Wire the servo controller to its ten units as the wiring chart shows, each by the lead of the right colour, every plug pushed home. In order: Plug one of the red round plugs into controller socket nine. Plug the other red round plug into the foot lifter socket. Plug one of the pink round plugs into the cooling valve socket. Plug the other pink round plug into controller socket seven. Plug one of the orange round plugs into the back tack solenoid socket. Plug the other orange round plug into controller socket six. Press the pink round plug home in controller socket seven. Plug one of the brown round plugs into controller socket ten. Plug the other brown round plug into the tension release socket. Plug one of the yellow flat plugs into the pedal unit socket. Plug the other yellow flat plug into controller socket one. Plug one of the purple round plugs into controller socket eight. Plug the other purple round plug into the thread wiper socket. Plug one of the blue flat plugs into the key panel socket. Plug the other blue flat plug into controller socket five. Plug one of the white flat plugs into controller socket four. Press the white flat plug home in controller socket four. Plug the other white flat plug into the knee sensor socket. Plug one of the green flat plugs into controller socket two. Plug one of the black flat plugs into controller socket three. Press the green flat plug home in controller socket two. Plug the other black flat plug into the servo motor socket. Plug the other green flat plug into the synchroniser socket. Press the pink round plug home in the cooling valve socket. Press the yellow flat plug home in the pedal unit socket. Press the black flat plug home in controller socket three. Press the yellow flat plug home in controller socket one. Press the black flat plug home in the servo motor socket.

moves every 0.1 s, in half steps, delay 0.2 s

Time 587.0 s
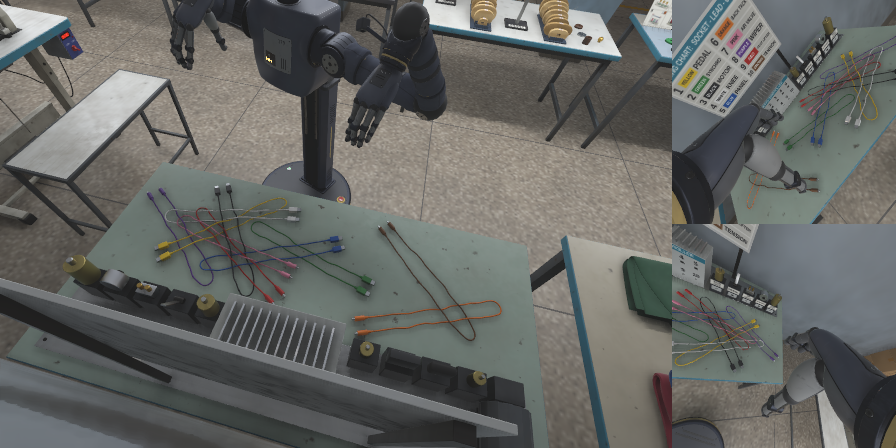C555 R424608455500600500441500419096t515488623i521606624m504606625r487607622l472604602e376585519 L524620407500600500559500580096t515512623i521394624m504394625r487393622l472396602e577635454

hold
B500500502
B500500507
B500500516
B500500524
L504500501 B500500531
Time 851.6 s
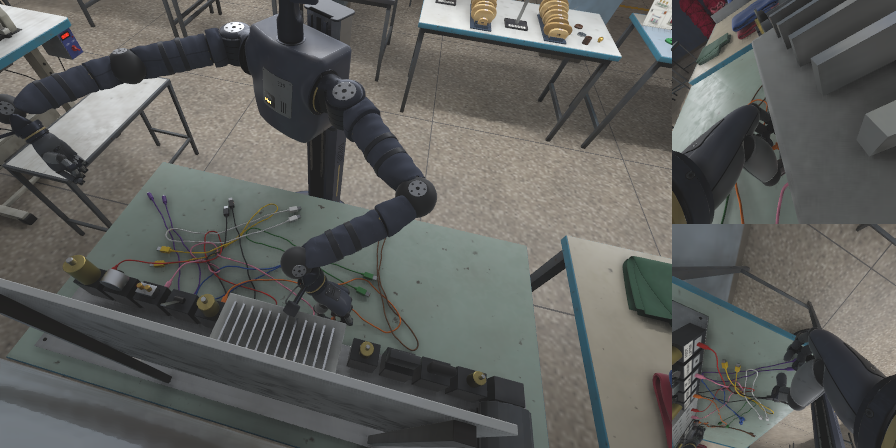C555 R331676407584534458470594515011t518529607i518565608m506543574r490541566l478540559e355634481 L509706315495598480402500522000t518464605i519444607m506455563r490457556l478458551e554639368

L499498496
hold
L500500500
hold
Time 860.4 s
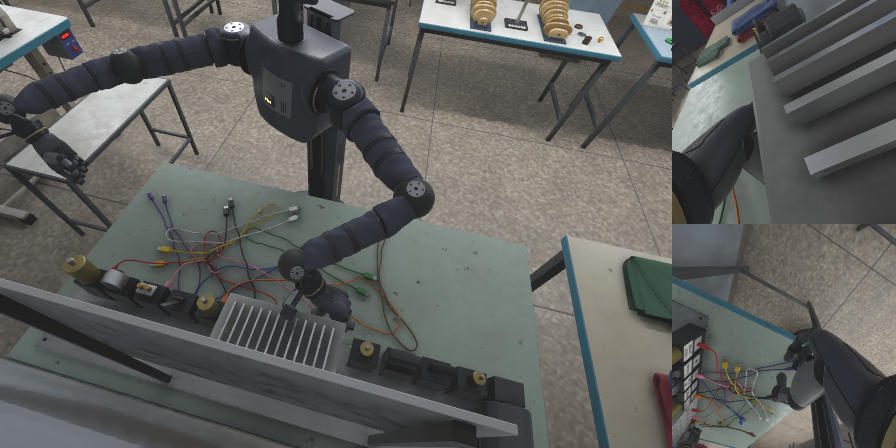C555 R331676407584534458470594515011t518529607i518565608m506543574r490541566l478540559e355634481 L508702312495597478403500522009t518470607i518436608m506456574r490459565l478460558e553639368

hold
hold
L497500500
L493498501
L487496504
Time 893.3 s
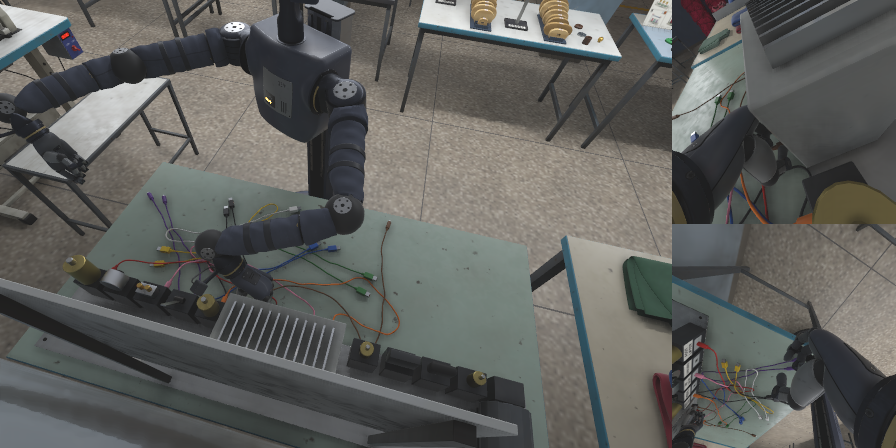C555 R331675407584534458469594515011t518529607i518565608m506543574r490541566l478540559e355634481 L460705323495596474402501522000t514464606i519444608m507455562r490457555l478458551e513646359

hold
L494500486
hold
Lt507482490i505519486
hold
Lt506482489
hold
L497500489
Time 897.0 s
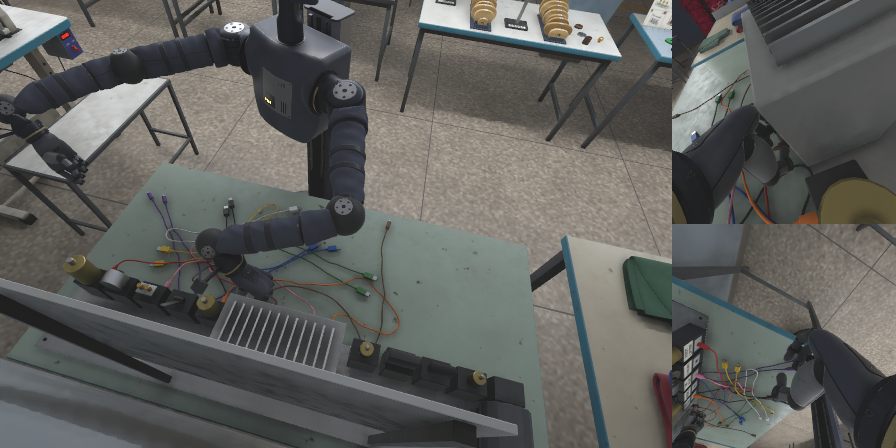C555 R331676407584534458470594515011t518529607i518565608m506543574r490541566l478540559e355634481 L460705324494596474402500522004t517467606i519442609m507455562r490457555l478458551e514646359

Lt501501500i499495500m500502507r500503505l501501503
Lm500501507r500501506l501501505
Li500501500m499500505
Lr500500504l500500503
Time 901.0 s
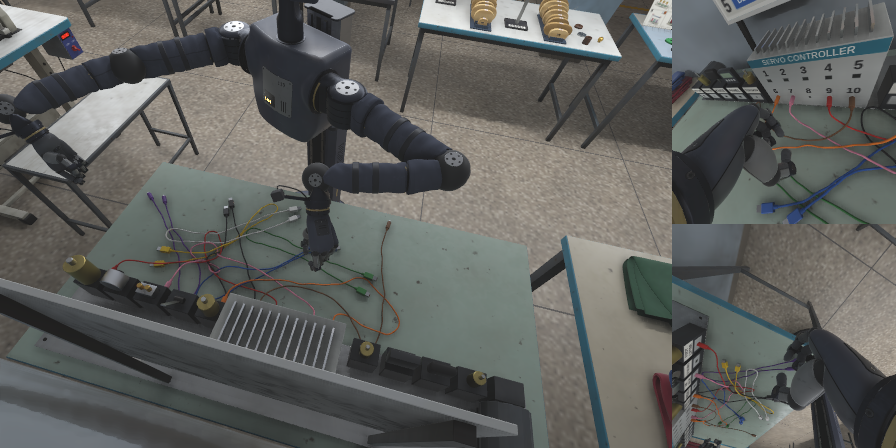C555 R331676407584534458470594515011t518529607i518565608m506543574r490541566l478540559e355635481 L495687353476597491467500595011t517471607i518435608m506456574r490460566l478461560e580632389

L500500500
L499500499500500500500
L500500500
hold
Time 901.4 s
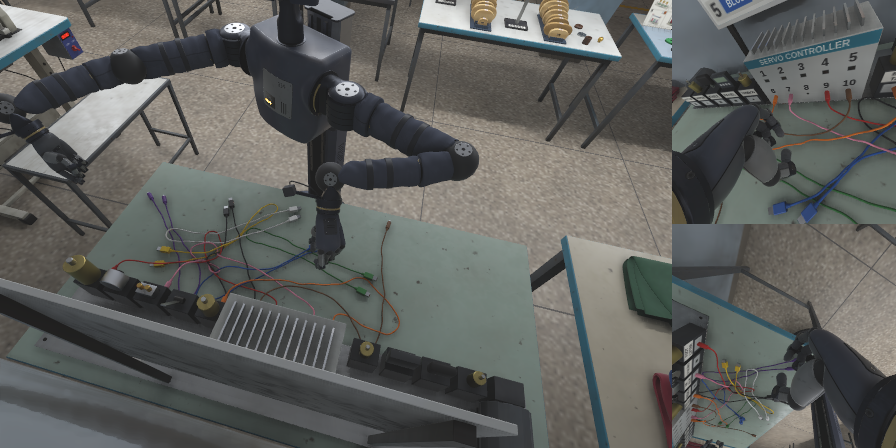C555 R331676407584534458470594515011t518529607i518565608m506543574r490541566l478540559e355635481 L496687353475597493473500596011t517471607i518435608m506456574r490460566l478461560e582632392

hold
hold
L507500499500504500500
L517500497499510499500
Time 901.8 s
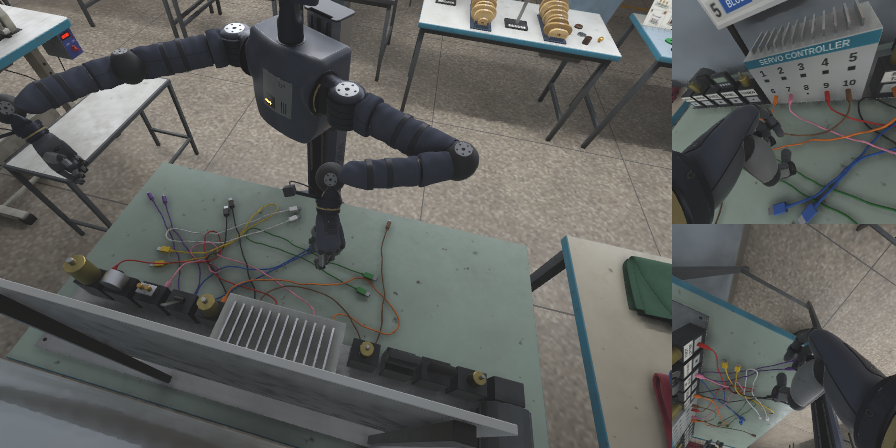C555 R331676407584534458470594515011t518529607i518565608m506543574r490541566l478540559e355635481 L496687353475597493473500596011t517471607i518435608m506456574r490460566l478461560e582632392

Re501500499 L528500497499518499500e534504551
L535502496500524500500
L542502495501530501500
L551504495500534500500
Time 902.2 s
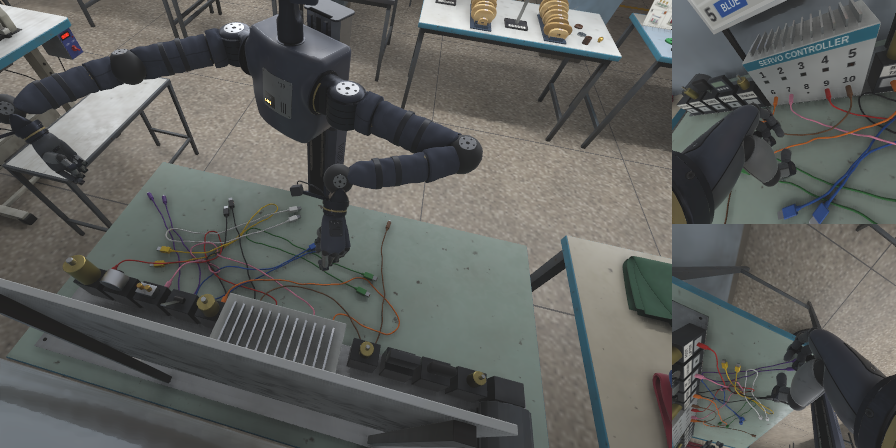C555 R331676407584534458470594515011t518529607i518565608m506543574r490541566l478540559e355635481 L501687353475597496485500599011t517471607i518435608m506456574r490460566l478461560e588632401

L552502493500534500500
L551500495500534500500
L551500495500536500500
L552500493499536501500
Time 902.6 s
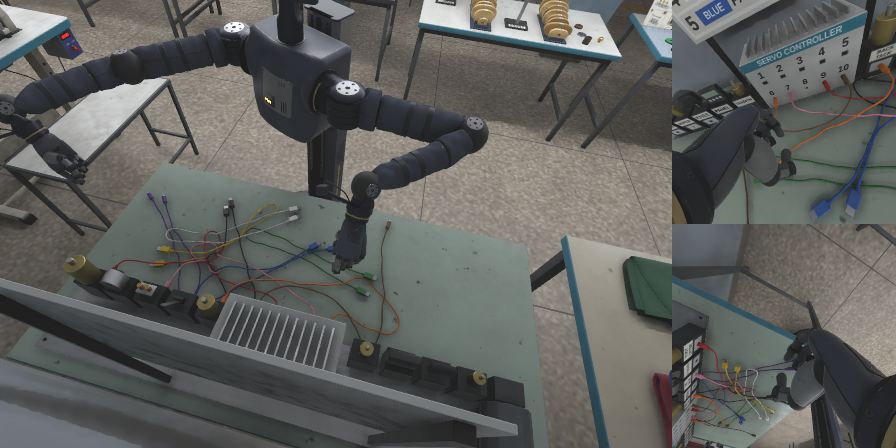C555 R331676407584534458470594515011t518529607i518565608m506543574r490541566l478540559e355635481 L512688352475597503510499599011t517471607i518435608m506456574r490460566l478461560e595630418

L550502496499536501500e507482541
L544502502499536499500e505488531
L540502509499536499500e503492525
L540502514500536500500e503502525
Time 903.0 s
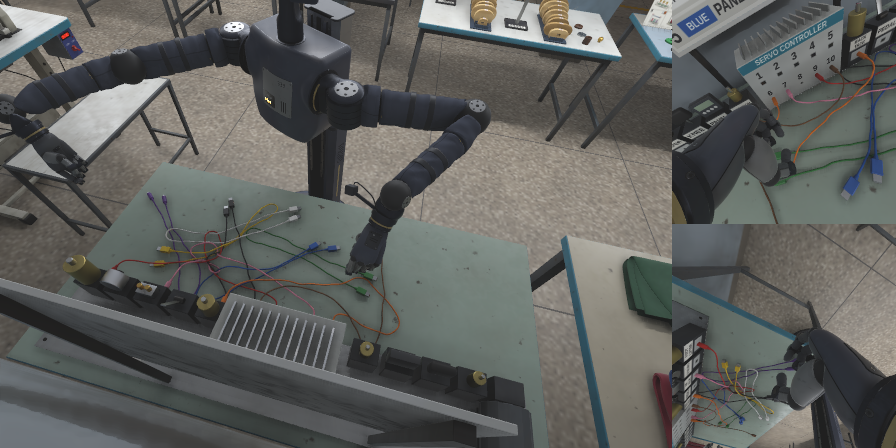C555 R331676407584534458470594515011t518529607i518565608m506543574r490541566l478540559e355634481 L522688351476597509536500593011t517471607i518435608m506456574r490460566l478461560e597626427

L537504520500536500500
L534504526500536500500
L530504530500536500500
L528504534500536500500
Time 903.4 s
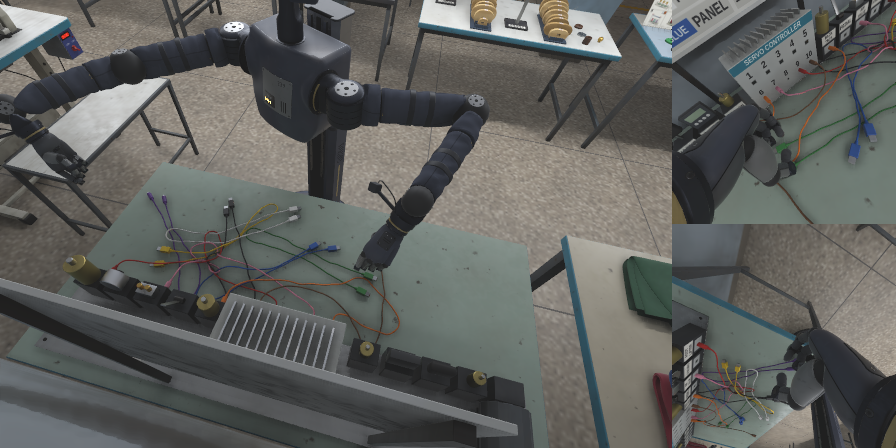C555 R331676407584534458470594515011t518529607i518565608m506543574r490541566l478540559e355635481 L531688356479597515559500581011t517471607i518435608m506456574r490460566l478461560e597628433

L525504534500536500500
L527506533500536500500
L527506533500536500500
L528506531500536500500
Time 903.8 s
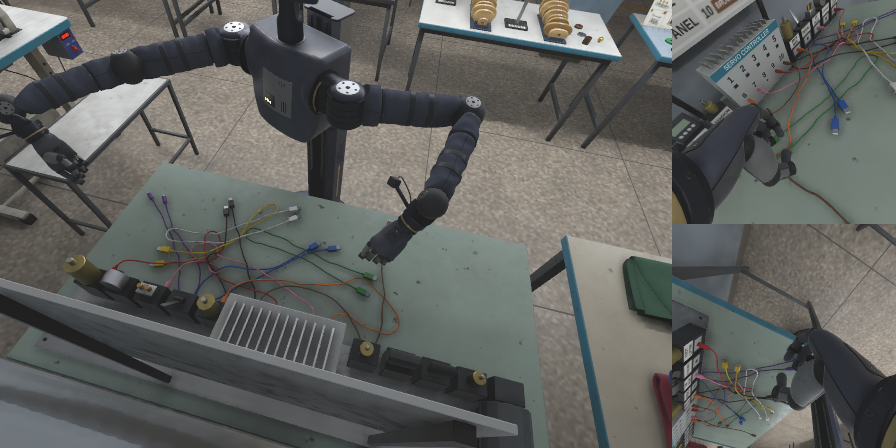C555 R331676407584534458470594515011t518529607i518565608m506543574r490541566l478540559e355635481 L536689363484597519578501563011t517471607i518435608m506456574r490460566l478461560e598632438

L528506534501536499500
L528506534501536499500
L527508536501536499500
L524510535501536501500e500512503
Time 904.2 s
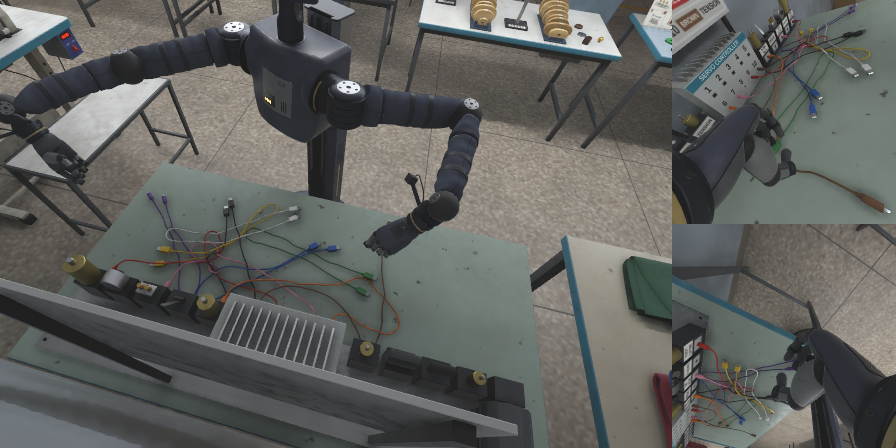C555 R331676407584534458470594515011t518529607i518565608m506543574r490541566l478540559e355635481 L543691370490597523592501540011t517471607i518435608m506456574r490460566l478461560e598634439

L522510537501536501500
L524510538500536500500
L524514541501534499500
L521520544501534499500
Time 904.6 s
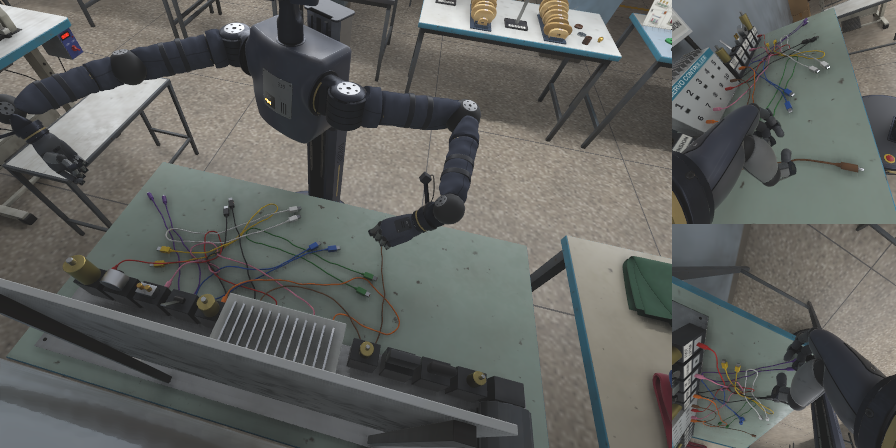C555 R331676407584534458470594515011t518529607i518565608m506543574r490541566l478540559e355635481 L548693378495597525599501514011t517471607i518435608m506456574r490460566l478461560e598636440

L520524548501536499500
L517526551500536500500
L515532552500536500500
L514540548500534500500
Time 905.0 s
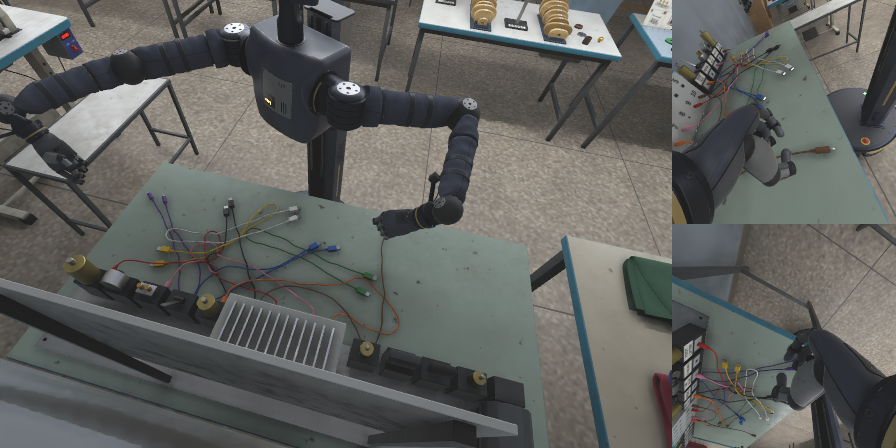C555 R331676407584534458470594515011t518529607i518565608m506543574r490541566l478540559e355635481 L552698388502597525599501488011t517471607i518435608m506456574r490460566l478461560e598635443

L511548537501528499500e500510503
L508550526501520499500
L503544514500512500500
L501532507500506500500
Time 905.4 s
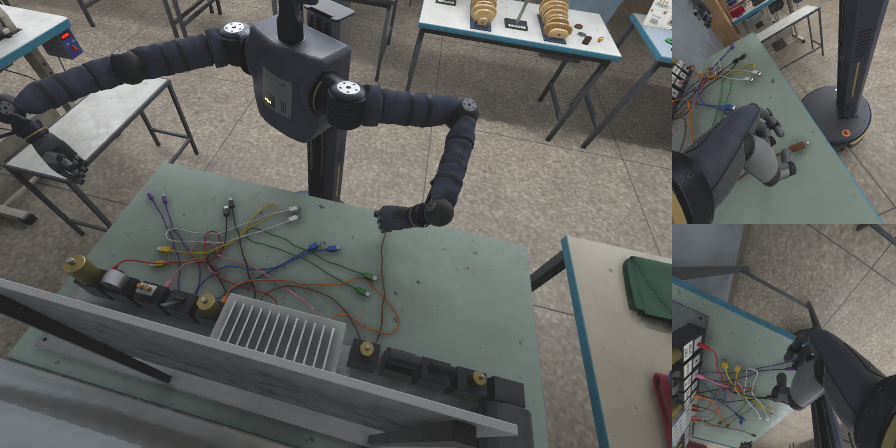C555 R331676407584534458470594515011t518529607i518565608m506543574r490541566l478540559e355635481 L555707397508597524595500468011t517471607i518435608m506456574r490460566l478461560e597637443

L500516503
hold
hold
hold
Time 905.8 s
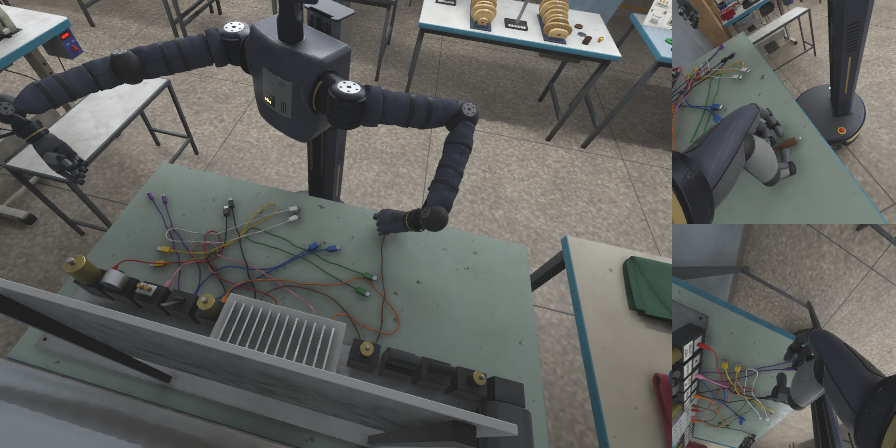C555 R331676407584534458470594515011t518529607i518565608m506543574r490541566l478540559e355635481 L555712398509597524594500465011t517471607i518435608m506456574r490460566l478461560e597637442

L501500501
L500502503500502500500
L500504503
L501506501
L501506501499502499500
L500506503
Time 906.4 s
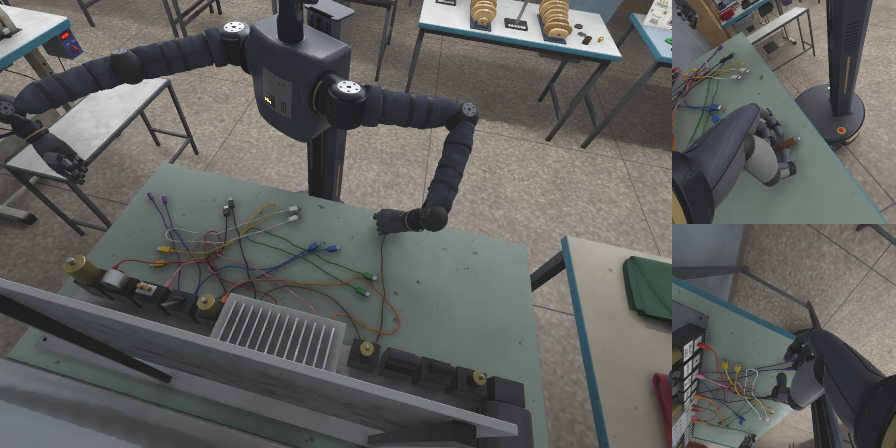C555 R331676407584534458470594515011t518529607i518565608m506543574r490541566l478540559e355635481 L555713398509597524594500465011t517471607i518435608m506456574r490460566l478461560e597637442

L500504503
L500504500
L500506500
L499506501
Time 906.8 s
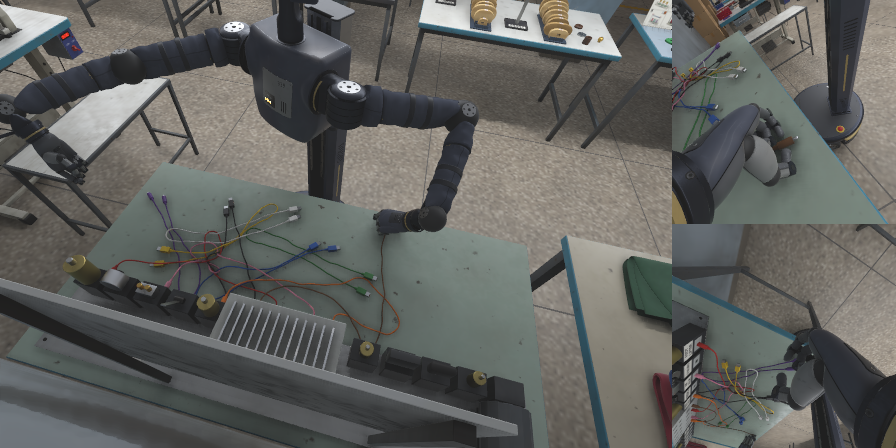C555 R331676407584534458470594515011t518529607i518565608m506543574r490541566l478540559e355635481 L556714399510597524593500464011t517471607i518435608m506456574r490460566l478461560e597637442

L499506501
L500506500
L500506500
L500500500
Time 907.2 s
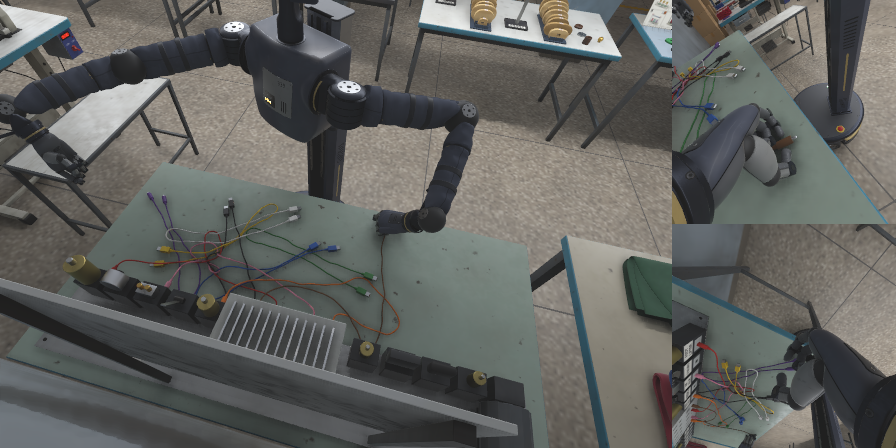C555 R331676407584534458470594515011t518529607i518565608m506543574r490541566l478540559e355635481 L555715399510597524593500464011t517471607i518435608m506456574r490460566l478461560e597638441

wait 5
Lt500499500i500501500
Lt500495500i500505500
hold
L500502500i501505500
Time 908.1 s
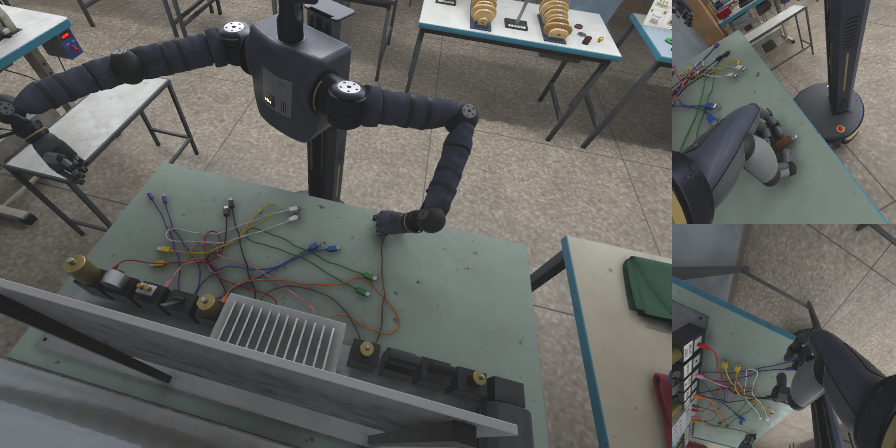C555 R331676407584534458470594515011t518529607i518565608m506543574r490541566l478540559e355635481 L555715399510597524593500464010t518471606i518436608m506456574r490460566l478461560e597638441

Lt500498500i501505500
Li501505500
Lt500499498i500503498
Lt501492495i502509494m500500498r500500497l501499498
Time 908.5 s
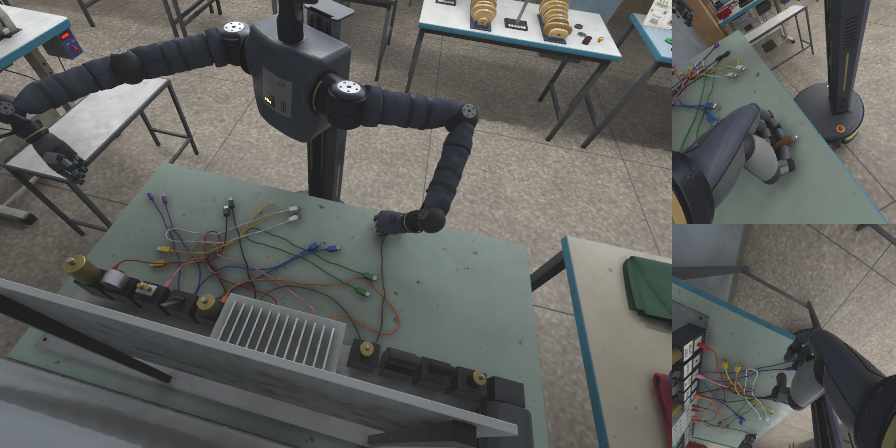C555 R331676407584534458470594515011t518529607i518565608m506543574r490541566l478540559e355635481 L555715399510597524593500464003t518467607i519441608m506456574r490460566l478461560e597638441

Lt502484491i503514490m500500497
Lt502488494i502511494m500500497r500500497l501499497
Lt501492497i501508497m500500497r500500497
Lt500493497i500507497m500500497r500500497l500500498
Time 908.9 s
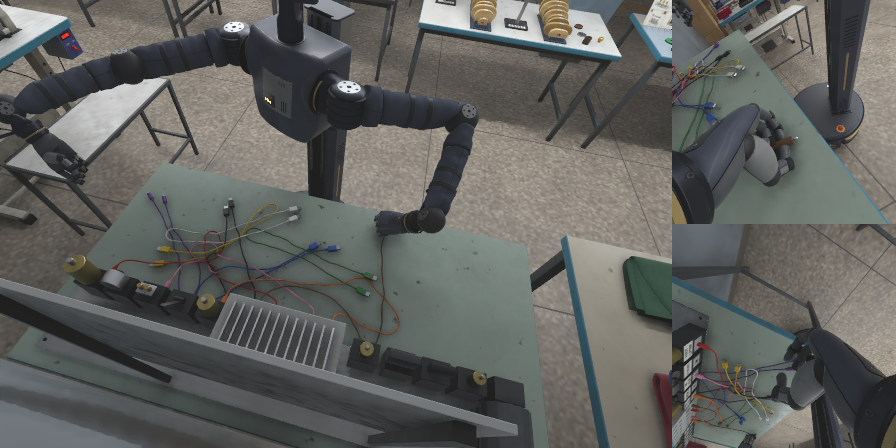C555 R331676407584534458469594515011t518529607i518565608m506543574r490541566l478540559e355635481 L555716399510597524593500464000t518465605i519444606m507456571r490460564l479460558e597638441

L501502501m500500497r500500497l500500498
Lt501493497i501508496m500500497r500500497l500500498
Lt502492497i502509496m500500497l500499498
Lt502490495i502510494m500500497r500499497l500499498
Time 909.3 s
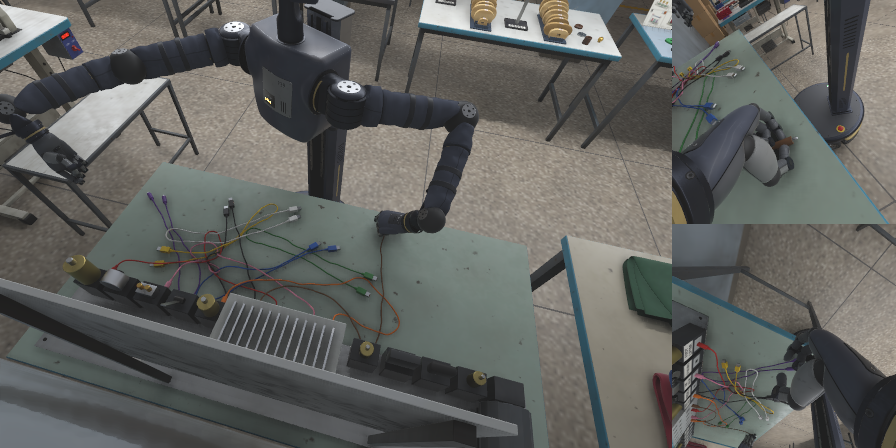C555 R331676407584534458470594515011t518529607i518565608m506543574r490541566l478540559e355635481 L555715399509597523593500464000t517465605i519443607m507456568r490460560l479460555e597638441

Lt502488494i502512493m500500497l500499498
Lt502486493i503514492m500499498l500499498
L500502500t502485492i503515491r499499499
Lt502483491i503516490m500499499
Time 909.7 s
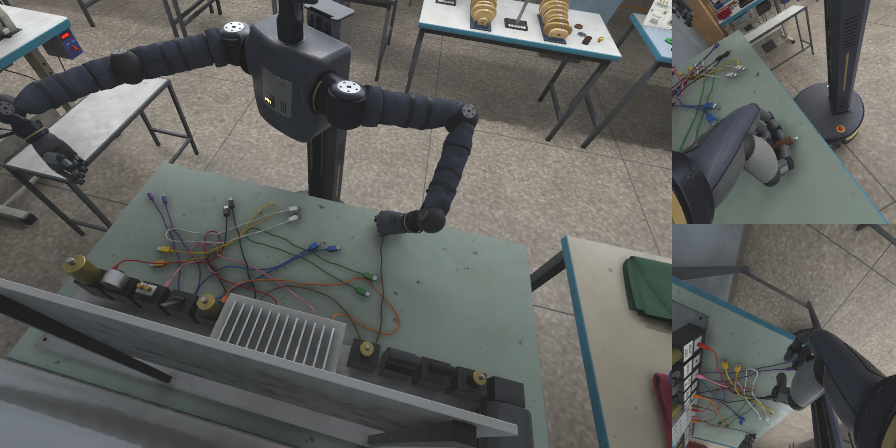C555 R331676407584534458470594515011t518529607i518565608m506543574r490541566l478540559e355635481 L555715399509597523593500464000t518465605i519444607m507456563r490459557l478459552e597638441

L500496500r499499499
L501486501i503516490r500499499
L504474496500498500500t502485492i502515491
L510466487500496500500t502490495i502511494m500500499r500499499l500500499
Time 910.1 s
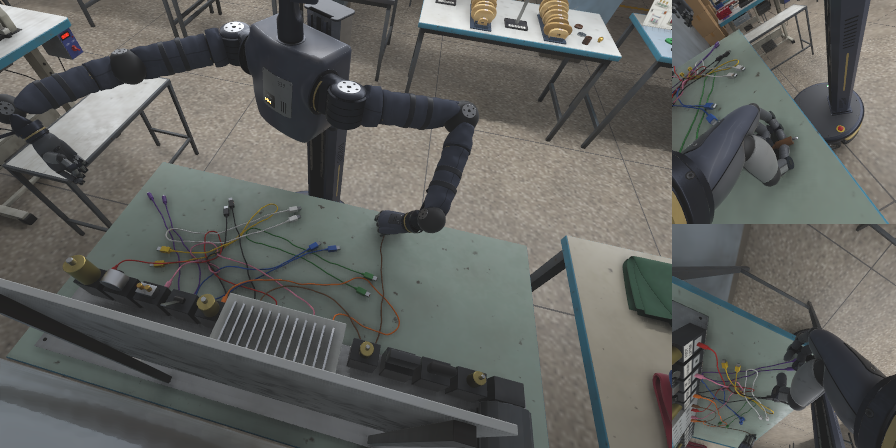C555 R331676407584534458470594515011t518529607i518565608m506543574r490541566l478540559e355635481 L556714399510597524593500464000t517465605i519444607m507455563r490458556l478458551e597637442

L523468472503490500500t502493497i501507496
L533476456503482500500
L538482448500478500500i497508495
L540484446500478500500i500508496m500500501e499510484
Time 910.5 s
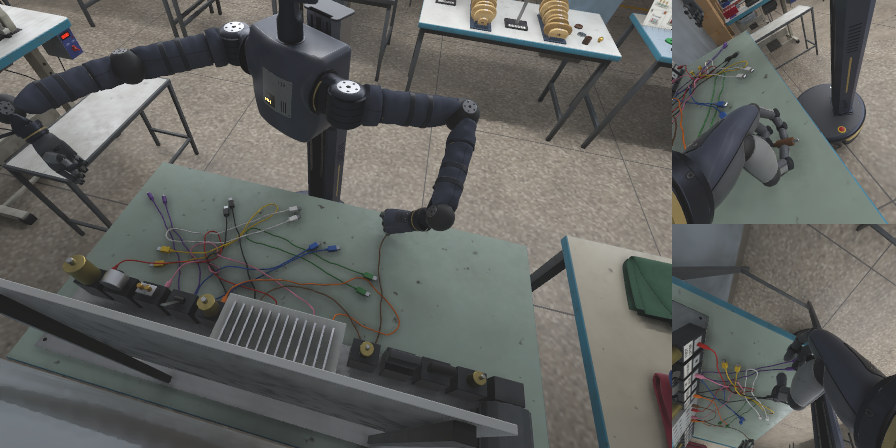C555 R331676407584534458470594515011t518529607i518565608m506543574r490541566l478540559e355635481 L560708393508596525596500471001t518465606i520443608m507455562r490457555l478458550e598636441

L543484447500478500500
L543484447500478500500
L543484447500476500500
L541484445500474500500
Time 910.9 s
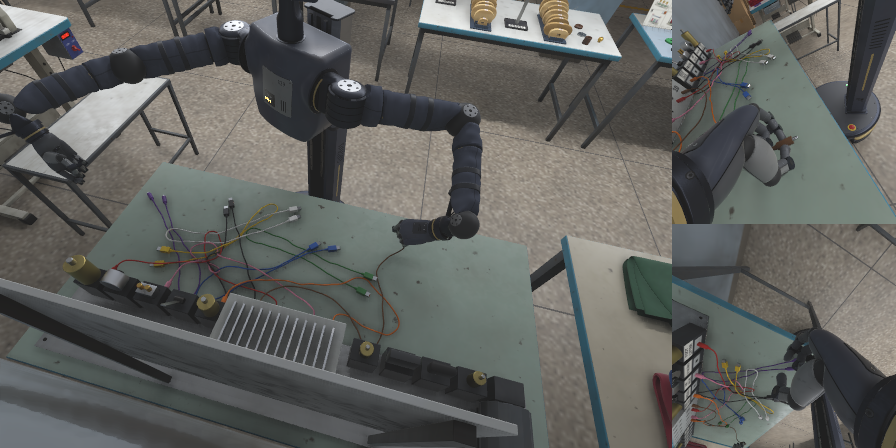C555 R331676407584534458470594515011t518529607i518565608m506543574r490541566l478540559e355634481 L569704382503597526599501487002t518465606i518443608m507455563r490457555l478458550e597637437

L536486445500472497500
L527488448500468497500t501490495i502509494r500500501
L517490452500466500500t501489494i502511493
L509492455500464500500t501493497i502508496
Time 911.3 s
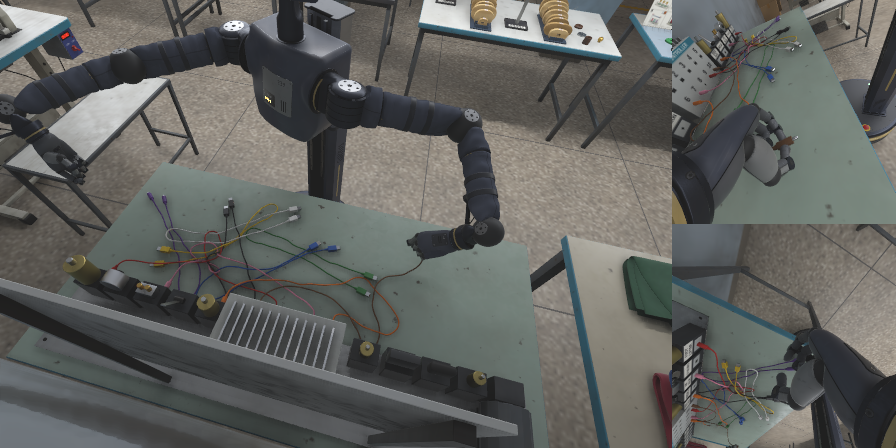C555 R331676407584534458470594515011t518529607i518565608m506543574r490541566l478540559e355634481 L576701370498596527600500509001t518465606i519443608m507455563r490457555l478458550e597637431

L506494458499464499500
L504494459499464499500
L504494459500464500500
L506494458500464500500
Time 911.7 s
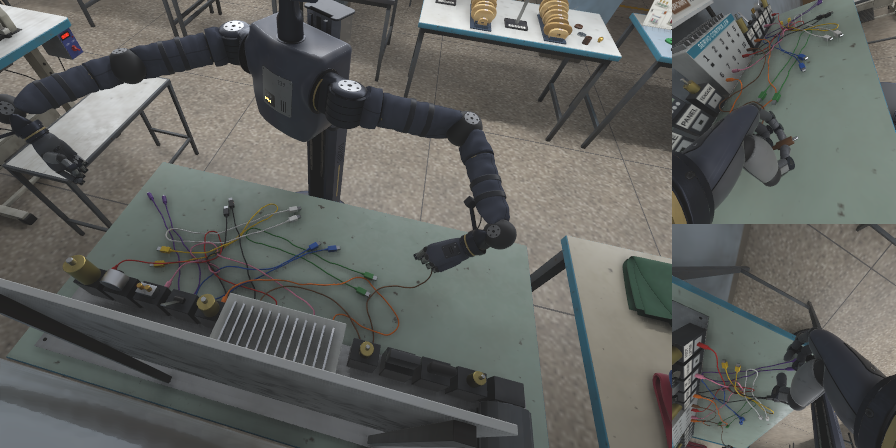C555 R331676407584534458470594515011t518529607i518565608m506543574r490541566l478540559e355634481 L577700361491596525594500535002t518466606i520443608m507455563r490457556l478458550e597638429

L504494459497464500500
L502496459497464500500
L503496460500464500500t501491496i500509495
L506494460500464500500t501492496i500508495
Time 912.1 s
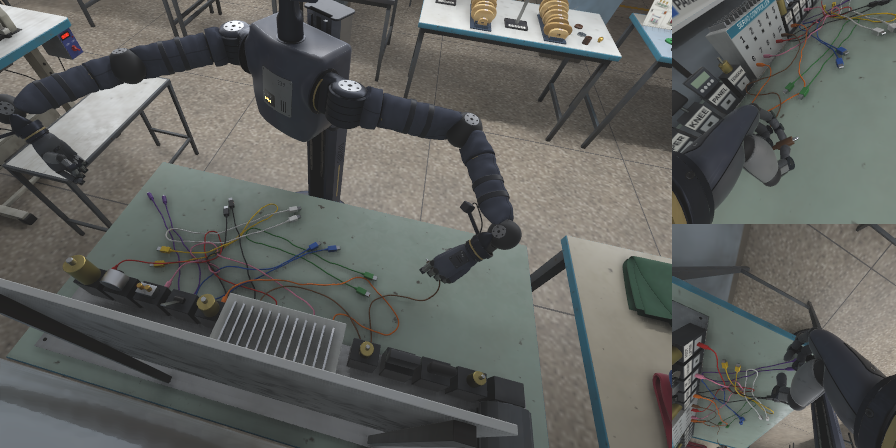C555 R331676407584534458469594515011t518529607i518565608m506543574r490541566l478540559e355634481 L578699351484596521581500559002t518466606i520443608m507455563r490457556l478458550e597638429

L504496462499464499500
L500496466499464499500
L495498472500464500500
L490498476500464500500
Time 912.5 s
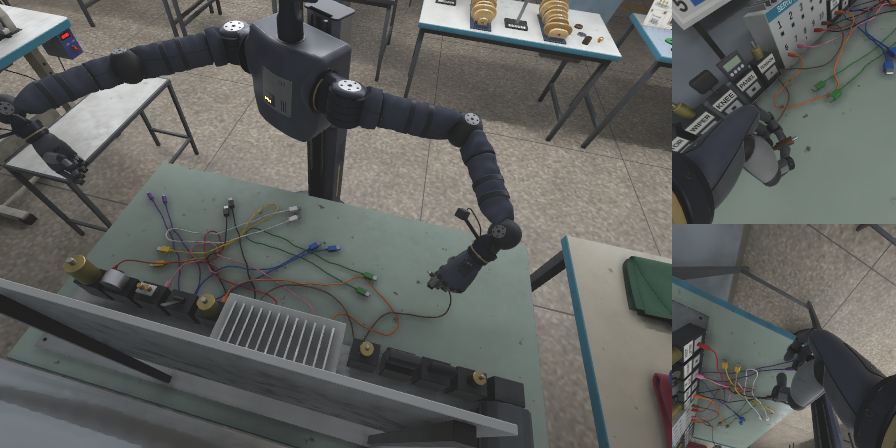C555 R331676407584534458469594515011t518529607i518565608m506543574r490541566l478540559e355634481 L579698343479596517562500578002t518466606i519444608m507455563r490457556l478458550e597637428

L486500480499464499500
L485502482499464499500
L482502482500464500500
L480502483500464500500
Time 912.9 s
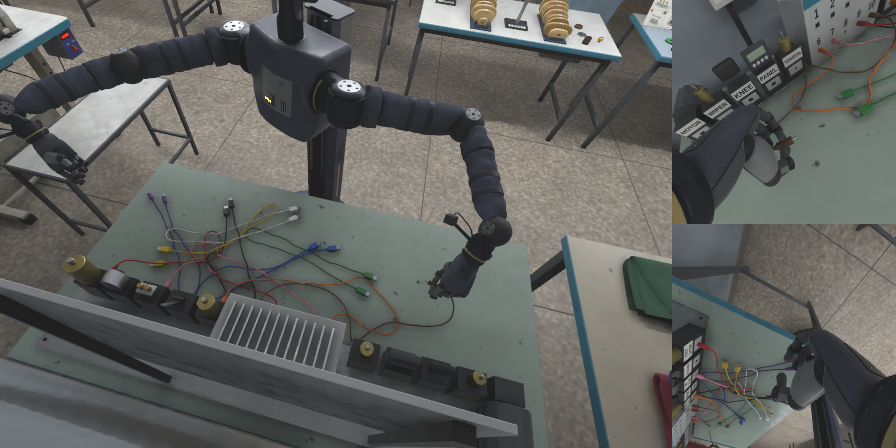C555 R331676407584534458470594515011t518529607i518565608m506543574r490541566l478540559e355634481 L576698338476597511539500592001t518465606i519444608m507455563r490457556l478458550e597634431

L477502483499464499500
L476500484499464499500
L475500486500464500500
L477502486500464500500
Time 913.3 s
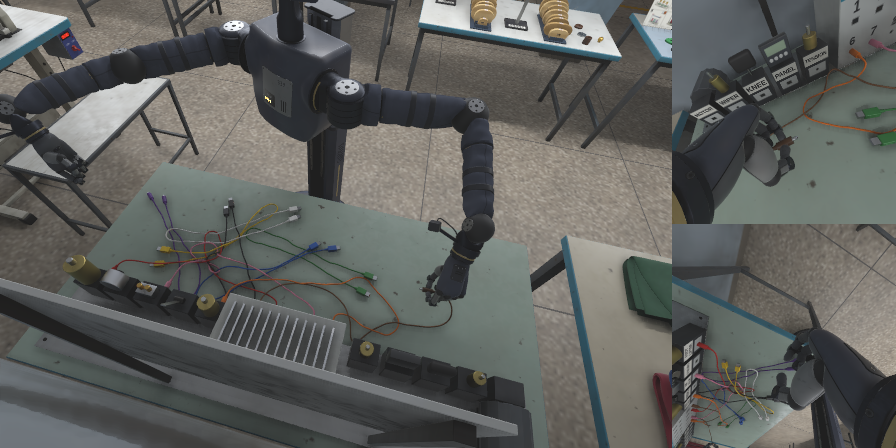C555 R331676407584534458469594515011t518529607i518565608m506543574r490541566l478540559e355634481 L571698334475597504514500599001t518465606i519444608m507455563r490457556l478458550e597625430

L479502487499466501500
L477504489499470501500e475432457
L479504490500472500500e479456465
L477504489501470501500
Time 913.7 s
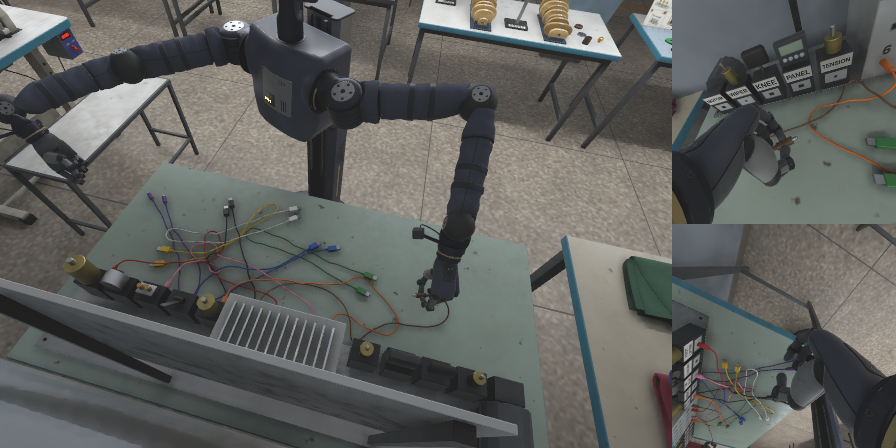C555 R331676407584534458469594515011t518529607i518565608m506543574r490541566l478540559e355635481 L567699331474597497489500599001t518465606i519444608m507455563r490457556l478458550e593610422

L477502486500464503500
L477502483499462501500
L475502483499462499500
L472502483499462499500
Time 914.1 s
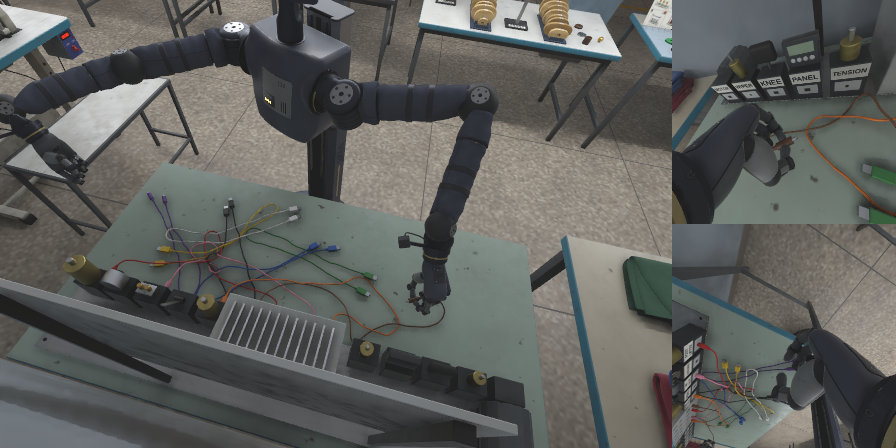C555 R331676407584534458469594515011t518529607i518565608m506543574r490541566l478540559e355635481 L562700328475596491466500594001t518465606i519444607m507455563r490457556l478458550e594615420

L470504484500462500500
L469506486500464500500
L466506486500464500500
L465508487500464500500
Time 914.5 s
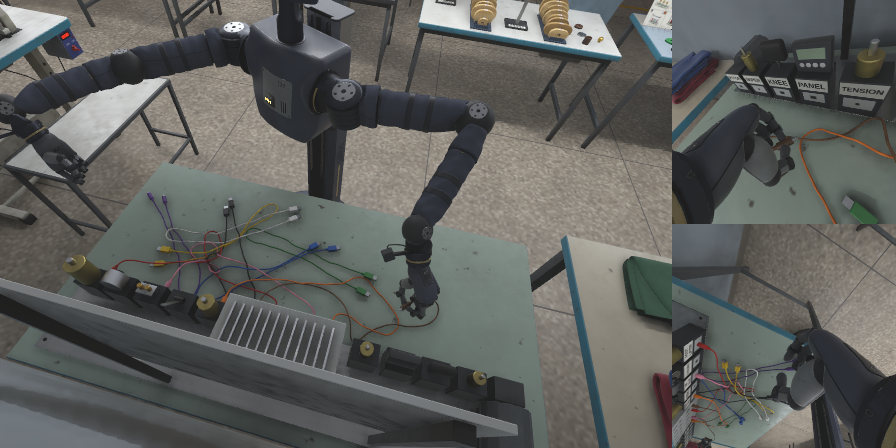C555 R331676407584534458470594515011t518529607i518565608m506543574r490541566l478540559e355635481 L555701324478596484442500581001t518465606i519444607m507455563r490457556l478458550e593622414

L462510487501464499500
L459512484501464499500t500493497
L458512483500464500500
L456512484500464500500
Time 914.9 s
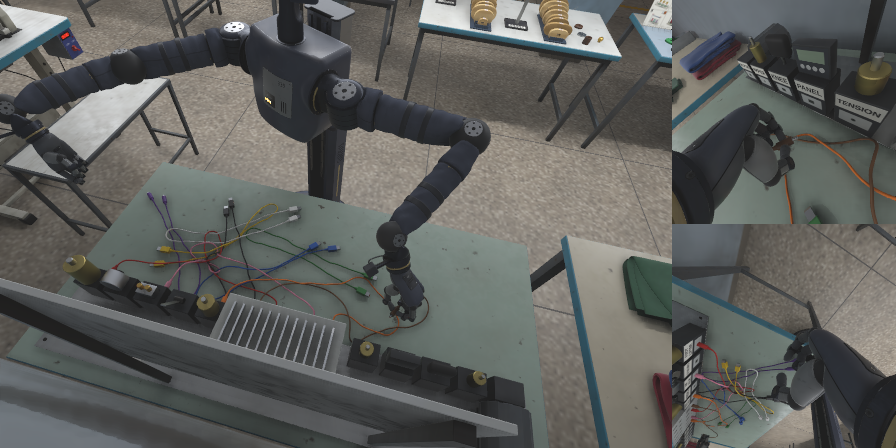C555 R331676407584534458469594515011t518529607i518565608m506543574r490541566l478540559e355635481 L548702321484596479422500563001t518465606i519444607m507455563r490457556l478458550e588626401

L456512484500464500500
L459514481500464500500
L459514479501464499500
L463512477501470499500
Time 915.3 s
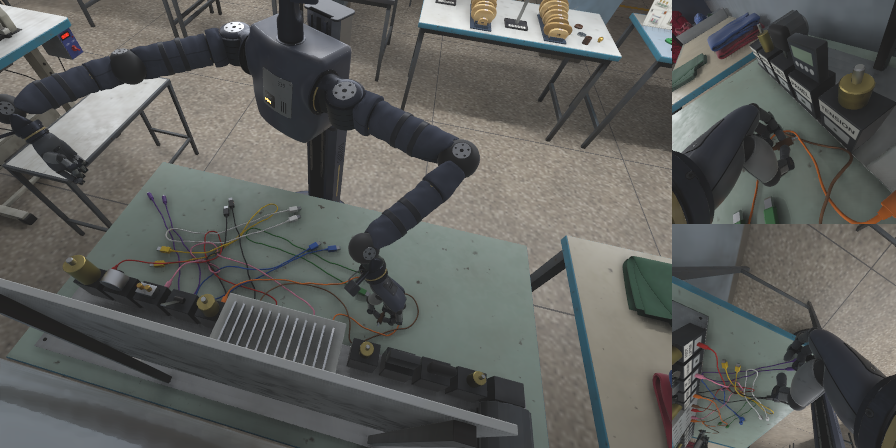C555 R331676407584534458469594515011t518529607i518565608m506543574r490541566l478540559e355635481 L539705317489596475408500540001t518465606i519444607m507455563r490457556l478458550e578631387

L470510476501476499500
L479508479501482499500
L485504484501486501500
L492502491
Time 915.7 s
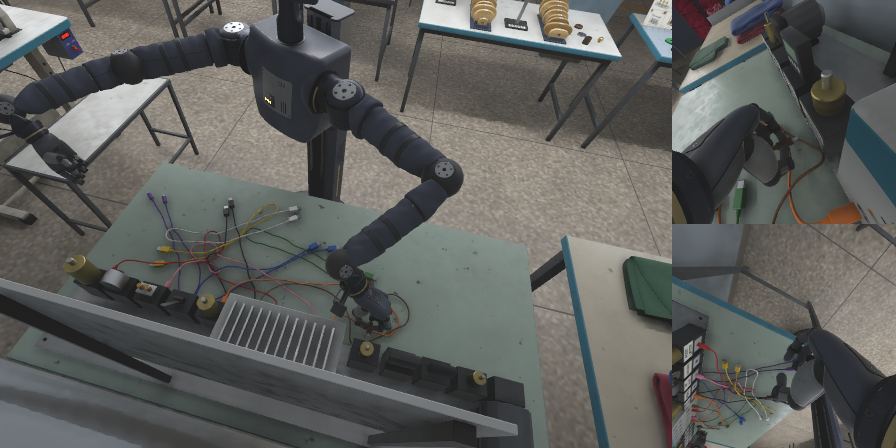C555 R331676407584534458469594515011t518529607i518565608m506543574r490541566l478540559e355635481 L533708312495597475402500521001t518465606i519444607m507455563r490457556l478458550e568635377

L497500497500498500500
hold
hold
L501498499
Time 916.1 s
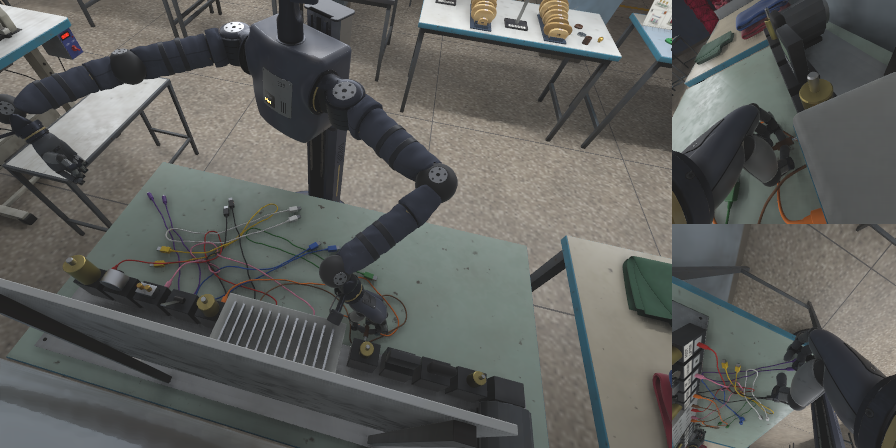C555 R331676407584534458470594515011t518529607i518565608m506543574r490541566l478540559e355635481 L532708311495597475402500518001t518465606i519444607m507455563r490457556l478458550e566635376

L501498496500502500500
L501498493501504499500
L501498490503504500500
L499498490503504500500
L500498492
